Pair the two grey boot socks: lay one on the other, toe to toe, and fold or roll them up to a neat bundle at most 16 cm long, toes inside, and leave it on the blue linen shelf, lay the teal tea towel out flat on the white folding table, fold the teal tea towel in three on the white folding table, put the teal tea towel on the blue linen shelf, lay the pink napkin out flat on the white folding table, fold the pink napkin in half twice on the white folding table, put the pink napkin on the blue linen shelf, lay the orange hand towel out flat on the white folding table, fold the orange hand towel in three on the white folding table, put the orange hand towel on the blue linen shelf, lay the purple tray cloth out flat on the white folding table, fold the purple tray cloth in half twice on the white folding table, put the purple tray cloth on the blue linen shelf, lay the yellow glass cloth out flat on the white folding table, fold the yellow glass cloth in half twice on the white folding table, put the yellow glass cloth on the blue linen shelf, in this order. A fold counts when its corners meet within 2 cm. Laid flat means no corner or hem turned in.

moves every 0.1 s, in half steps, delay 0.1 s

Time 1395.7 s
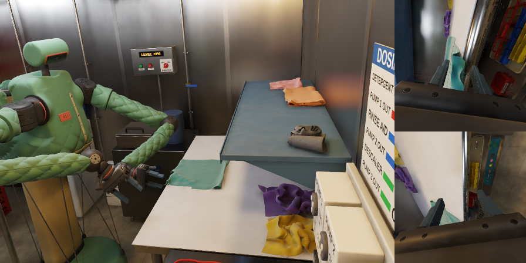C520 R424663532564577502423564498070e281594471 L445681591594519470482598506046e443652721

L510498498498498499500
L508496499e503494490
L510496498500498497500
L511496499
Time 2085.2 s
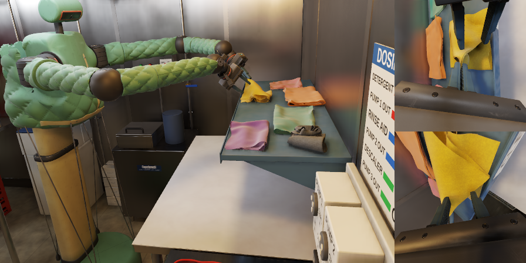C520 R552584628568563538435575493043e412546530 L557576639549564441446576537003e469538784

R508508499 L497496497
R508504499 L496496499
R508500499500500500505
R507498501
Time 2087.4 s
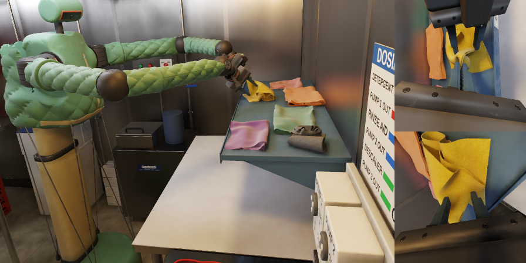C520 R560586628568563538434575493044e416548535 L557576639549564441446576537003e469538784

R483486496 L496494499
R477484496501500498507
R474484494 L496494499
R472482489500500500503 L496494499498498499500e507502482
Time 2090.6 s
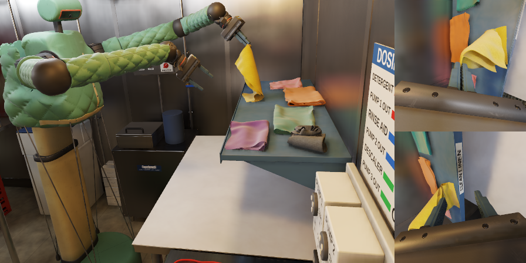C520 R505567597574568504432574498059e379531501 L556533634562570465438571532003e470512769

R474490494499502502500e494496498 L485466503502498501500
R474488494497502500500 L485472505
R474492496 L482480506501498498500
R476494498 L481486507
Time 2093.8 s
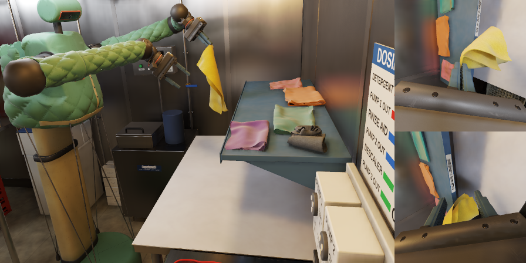C520 R481563593573568502432573498059e363530493 L513532647563571468437571532003e461507789

hold
R497496503 L497496503
hold
hold
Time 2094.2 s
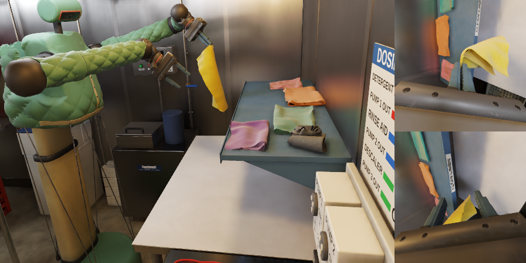C520 R481563594573568502432573498059e364530494 L513532647563571468437571532003e461507789

hold
hold
hold
hold
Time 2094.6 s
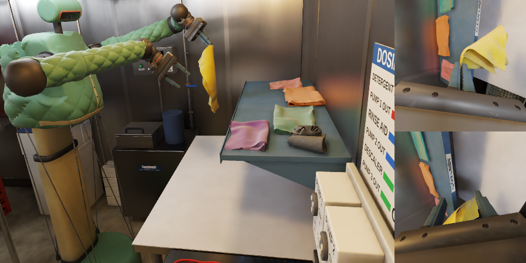C520 R481563594573568502432573498059e364530494 L513532647563571468437571532003e461507789

hold
hold
hold
hold
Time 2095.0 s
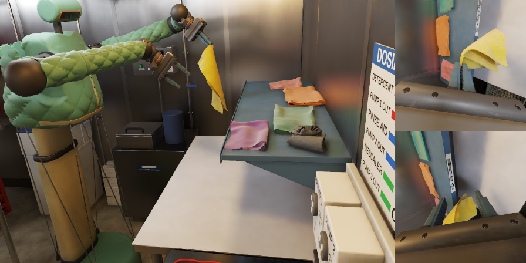C520 R481563594573568502432573498059e364530494 L513532647563571468437571532003e461507789

hold
hold
hold
hold
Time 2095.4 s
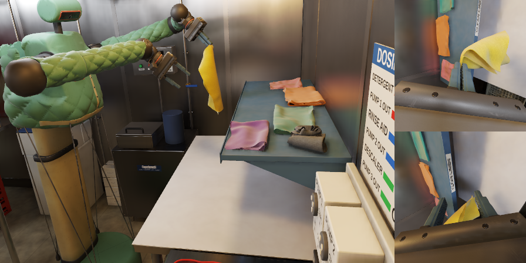C520 R481563594573568502432573498059e364530494 L513532647563571468437571532003e461507789

hold
hold
hold
hold
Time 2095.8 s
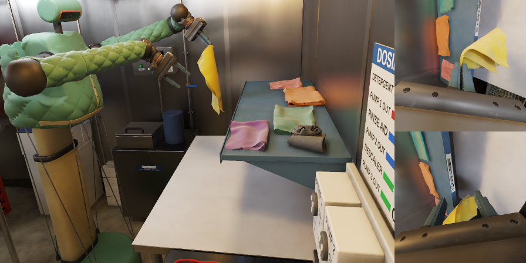C520 R481563594573568502432573498059e364530494 L513532647563571468437571532003e461507789

hold
hold
hold
hold
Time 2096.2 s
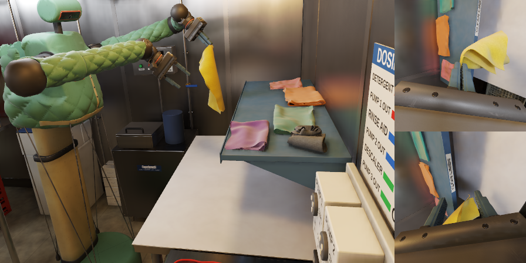C520 R481563594573568502432573498059e364530494 L513532647563571468437571532003e461507789

hold
hold
hold
hold
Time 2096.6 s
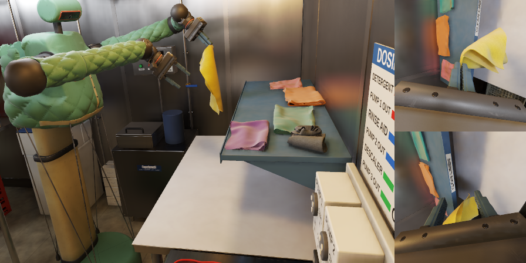C520 R481563594573568502432573498059e364530494 L513532647563571468437571532003e461507789

hold
hold
hold
hold
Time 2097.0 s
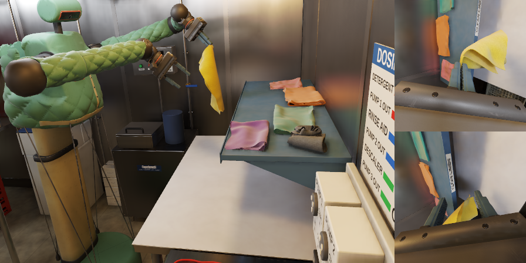C520 R481563594573568502432573498059e364530494 L513532647563571468437571532003e461507789

hold
hold
hold
hold
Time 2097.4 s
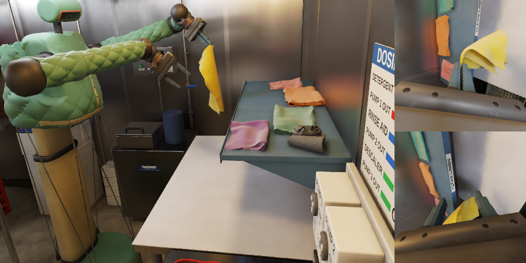C520 R481563594573568502432573498059e364530494 L513532647563571468437571532003e461507789

hold
hold
hold
hold
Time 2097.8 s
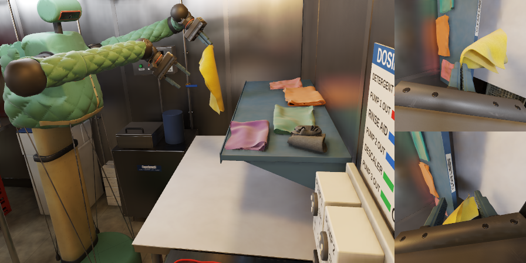C520 R481563594573568502432573498059e364530494 L513532647563571468437571532003e461507789

hold
hold
hold
hold
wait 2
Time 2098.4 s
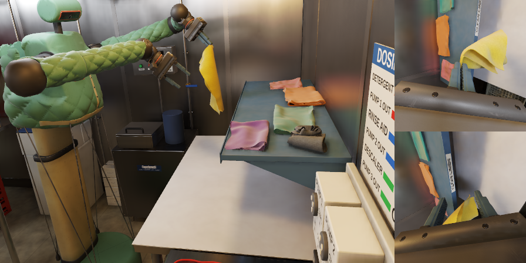C520 R481563594573568502432573498059e364530494 L513532647563571468437571532003e461507789

hold
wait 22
R496496505503502500504
R495498509506504500500
R494498516510508498500e515504505
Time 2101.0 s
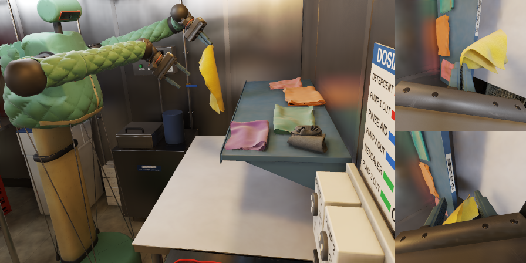C520 R481563594573568502432573499059e364530494 L513532647563571468437571532003e461507789

R493498523513510498500
R491500529518512497500
R491504532521516497500
R491498535522518495500
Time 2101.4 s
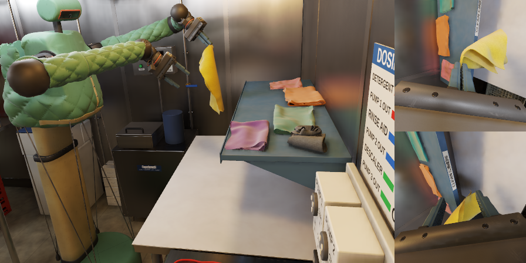C520 R480563598574567503433574512063e366531494 L513532647563571468437571532003e461507789

R490498539525520492505
R491500542526522491500
R492500540526522491504
R492500543528524489500e538530520
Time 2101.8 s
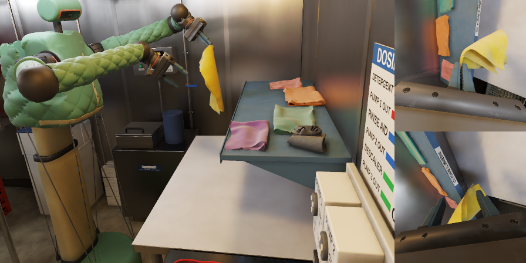C520 R479564606578563503440573534068e371536497 L513532647563571468437571532003e461507789

R491498545528524489500
R492498543525522490500
R493498542523524488503
R494502535520522488500
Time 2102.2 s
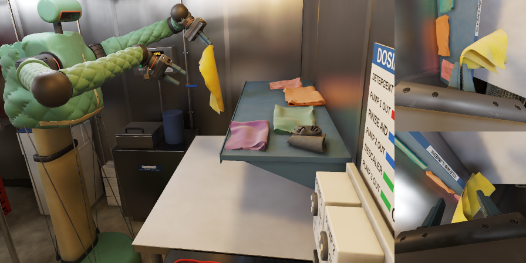C520 R477564615583556501454567558067e379542501 L513532647563571468437571532003e461507789

R495500530518522489500
R498500524516520490500
R499500526516520490500
R499500526516518493500
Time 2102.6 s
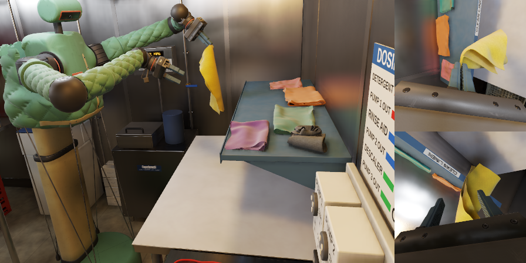C520 R477565622587550495470560574070e388548507 L513532647563571468437571532003e461507789

R499496526518516494505e534520531
R500496524518516494500
R499496526518516494503
R498496524518516494500
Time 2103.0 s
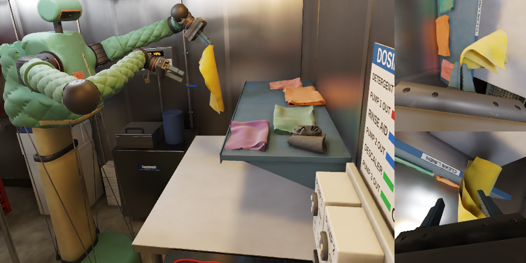C520 R478565627588547490483551584075e395553514 L513532647563571468437571532003e461507789

R499496523519514493500
R499498523519512493500
R499496523519512493500
R499496523519510493500
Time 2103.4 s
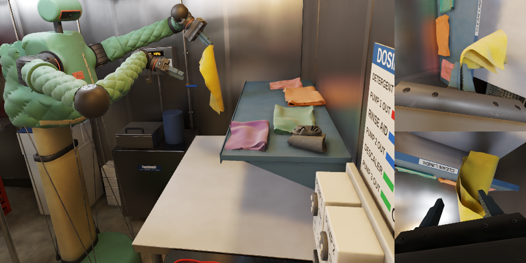C520 R478565633589544487494539592073e401559520 L513532648563571468437571532003e461507789

R500496521518510491503
R499496523518510489500e516522519
R499498523518508489500e514502514
R500498521515506489500e513482509
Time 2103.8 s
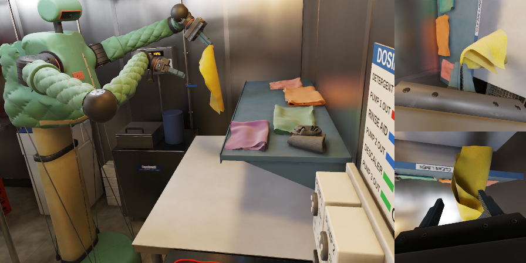C520 R479565638590541486503525597076e406564525 L513532647563571468437571532003e461507789

R500498521515504489500e512468508
R500496521513504488500e515444507
R500496518512504489500e515418507
R499498520510502488505e515398510
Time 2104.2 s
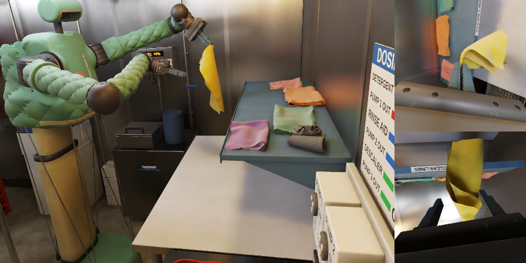C520 R480565643593534487509514599076e409556528 L513532647563571468437571532003e461507789

R499496520509502489503e515384516
R497496519508500491500e513382524
R498496514506500490500e509388529
R497496513505500491500e508396533
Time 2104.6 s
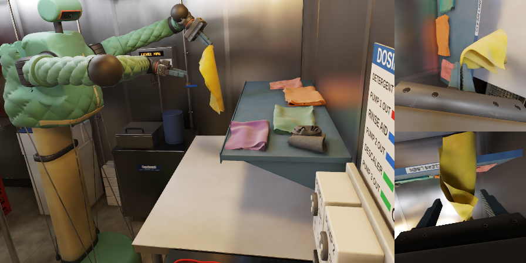C520 R480565647595527487511506599081e413531532 L513532648563571468437571532003e461507789

R498496512504500493500e507408538
R498494509504502493500e506420536
R498496506502502494500e504432535
R496496505501500496500e502444531
